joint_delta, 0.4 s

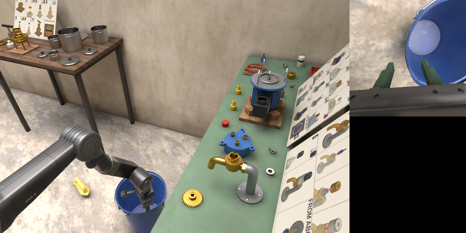R joints -10 99 43 12 34 25, 675 73 333, 5 13 -99, 42 90 14, 55. Torso joints 320. Base. Camera 258 -601 1459, 55 56 -61, 68 -73 -6

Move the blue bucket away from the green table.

R497542450498504505500
